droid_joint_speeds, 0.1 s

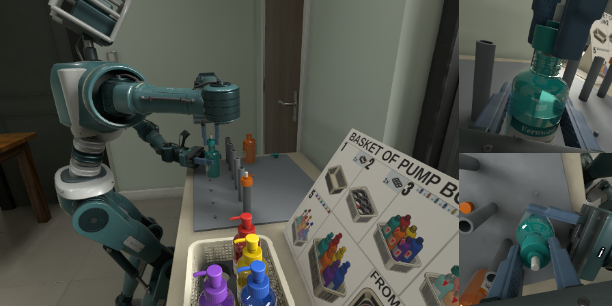R joints 86 62 -82 132 -88 95 -169, 335 -219 963, 0 0 -100, -86 52 0, 31. L joints 40 8 -95 100 -52 -37 -88, 339 -227 895, 52 -86 0, -86 -52 0, 52. Torso joints 380. Base. Camera -114 -1010 1241, 52 78 -34, 82 -57 -4

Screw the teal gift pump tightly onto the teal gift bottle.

[-0.03, 0.01, -0.01, -0.01, -0.03, -0.02, -0.02, 0.77, 0.00, 0.00, 0.00, 0.00, 0.00, 0.00, 0.00, 0.62, 0.000, 0.000, 0.000, 0.00]
